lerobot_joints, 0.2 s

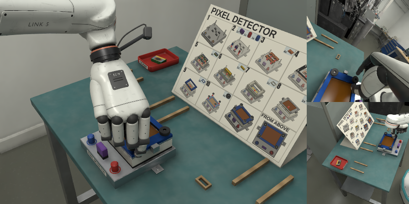R joints -1 -1 109 -68 111 86, 455 -124 98, 0 0 -100, -45 -89 0, 21, tips 21 37 177, 22 96 178, 9 62 102, -14 57 92, -31 56 83. Torso joints 355. Base. Camera 68 -517 611, 61 52 -59, 64 -77 -2
{"j1.pos": -0.5, "j2.pos": -1.1, "j3.pos": 109.2, "j4.pos": -68.1, "j5.pos": 110.6, "j6.pos": 86.4, "grip.pos": 16, "thumb_x.pos": 21.4, "thumb_y.pos": 36.6, "thumb_z.pos": 176.8, "index_x.pos": 21.8, "index_y.pos": 96.4, "index_z.pos": 178.3, "middle_x.pos": 9.2, "middle_y.pos": 62.1, "middle_z.pos": 102.3, "ring_x.pos": -13.9, "ring_y.pos": 57.4, "ring_z.pos": 92.3, "little_x.pos": -30.6, "little_y.pos": 55.9, "little_z.pos": 83.1, "t1.pos": 354.9, "forward.pos": 0.0, "left.pos": 0.0, "turn_left.pos": 0.0}

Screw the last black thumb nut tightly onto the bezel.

{"j1.pos": -1.6, "j2.pos": -9.8, "j3.pos": 117.7, "j4.pos": -66.3, "j5.pos": 94.4, "j6.pos": 77.4, "grip.pos": 16, "thumb_x.pos": 21.5, "thumb_y.pos": 36.7, "thumb_z.pos": 176.9, "index_x.pos": 21.6, "index_y.pos": 96.1, "index_z.pos": 178.2, "middle_x.pos": 9.2, "middle_y.pos": 62.1, "middle_z.pos": 105.3, "ring_x.pos": -13.9, "ring_y.pos": 57.4, "ring_z.pos": 94.3, "little_x.pos": -30.3, "little_y.pos": 55.6, "little_z.pos": 84.2, "t1.pos": 354.9, "forward.pos": 0.1, "left.pos": 0.1, "turn_left.pos": 0.0}
